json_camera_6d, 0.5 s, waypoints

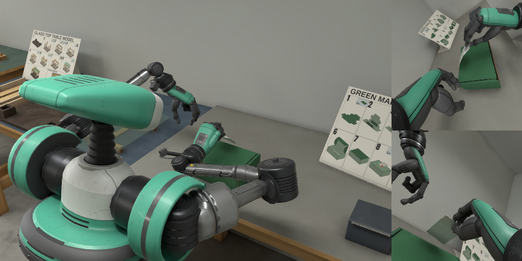R 74 9 1349, 54 -1 84, 22 -96 -15, 0, tips 14 40 123, 22 51 124, 5 49 125, -10 43 56, -22 42 51. L -40 -37 1471, 2 88 47, -99 -4 13, 33, tips 15 -23 124, 24 -71 125, 6 -71 125, -10 -40 66, -21 -39 60. Base. Camera 1629, -2 -88 -48
{"right": {"position": [0.074, 0.009, 1.349], "rotation": [-0.813, -0.264, 0.518, 0.217, -0.964, -0.151], "gripper": 0.000, "thumb": [0.014, 0.040, 0.123], "index": [0.022, 0.051, 0.124], "middle": [0.005, 0.049, 0.125], "ring": [-0.010, 0.043, 0.056], "little": [-0.022, 0.042, 0.051]}, "left": {"position": [-0.040, -0.037, 1.471], "rotation": [-0.134, 0.471, -0.872, -0.991, -0.043, 0.129], "gripper": 0.033, "thumb": [0.015, -0.023, 0.124], "index": [0.024, -0.071, 0.125], "middle": [0.006, -0.071, 0.125], "ring": [-0.010, -0.040, 0.066], "little": [-0.021, -0.039, 0.060]}, "base": [0.000, 0.000, 0.000]}

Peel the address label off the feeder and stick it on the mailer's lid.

{"right": {"position": [0.073, 0.045, 1.361], "rotation": [-0.814, -0.265, 0.517, 0.218, -0.964, -0.151], "gripper": 0.000, "thumb": [0.013, 0.053, 0.118], "index": [0.022, 0.046, 0.122], "middle": [0.005, 0.043, 0.122], "ring": [-0.011, 0.042, 0.056], "little": [-0.021, 0.041, 0.051]}, "left": {"position": [-0.031, -0.033, 1.468], "rotation": [-0.134, 0.471, -0.872, -0.991, -0.043, 0.128], "gripper": 0.034, "thumb": [0.015, -0.023, 0.125], "index": [0.024, -0.071, 0.125], "middle": [0.006, -0.071, 0.125], "ring": [-0.010, -0.040, 0.067], "little": [-0.021, -0.039, 0.060]}, "base": [0.000, 0.000, 0.000]}
